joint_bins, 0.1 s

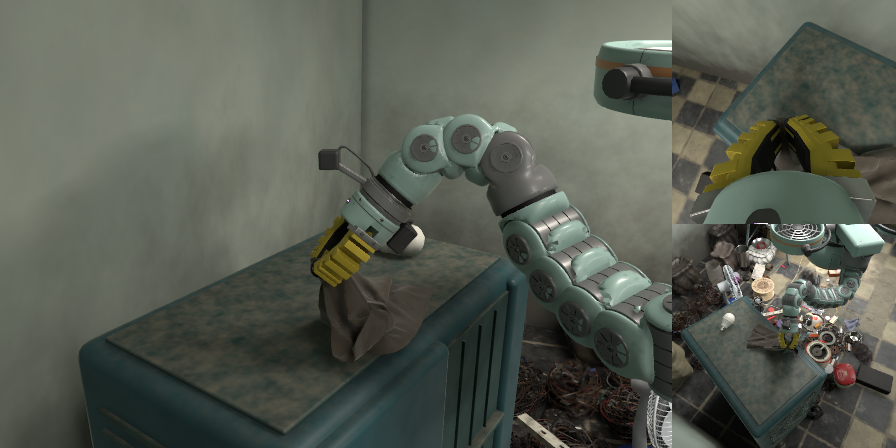R joints 28 26 31 15 54 -37 147, 560 -425 126, 62 -23 -75, -34 -94 1, 4. Torso joints 531. Camera 867 180 427, -44 -83 -34, -88 47 0

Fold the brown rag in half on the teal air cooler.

138 126 130 133 151 128 143 16 127
